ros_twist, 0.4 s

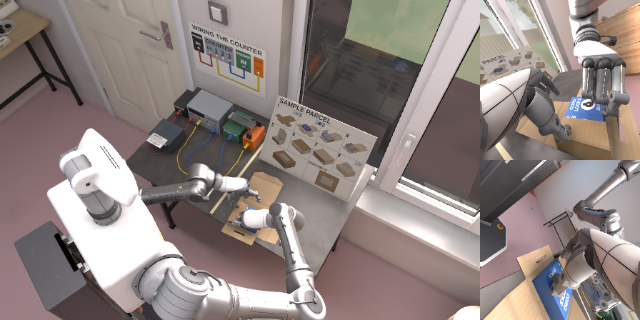R 446 13 43, 2 48 -87, -76 57 30, 24, tips 15 23 122, 17 78 123, 7 47 80, -11 43 71. L 502 64 68, 18 -38 -91, -81 47 -36, 49, tips 11 -5 131, 16 -94 134, 6 -47 80, -11 -44 71. Base. Camera 51 -558 1463, 33 47 -82, 79 -62 -4

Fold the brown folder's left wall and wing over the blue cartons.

right_twist: {linear: {x: 0.000, y: 0.000, z: 0.000}, angular: {x: 0.00, y: 0.00, z: 0.00}}
right_gripper: {position: 0.032}
right_thumb: {thumb_x: 0.000, thumb_y: 0.000, thumb_z: 0.000}
right_index: {index_x: 0.000, index_y: 0.000, index_z: 0.000}
right_middle: {middle_x: 0.000, middle_y: 0.000, middle_z: 0.000}
right_ring: {ring_x: 0.000, ring_y: 0.000, ring_z: 0.000}
left_twist: {linear: {x: 0.000, y: 0.002, z: 0.001}, angular: {x: 0.00, y: 0.00, z: 0.00}}
left_gripper: {position: 0.050}
left_thumb: {thumb_x: 0.000, thumb_y: 0.000, thumb_z: 0.000}
left_index: {index_x: 0.000, index_y: 0.000, index_z: 0.000}
left_middle: {middle_x: 0.000, middle_y: 0.000, middle_z: 0.000}
left_ring: {ring_x: 0.000, ring_y: 0.000, ring_z: 0.000}
cmd_vel: {linear: {x: 0.000, y: 0.000}, angular: {z: 0.000}}
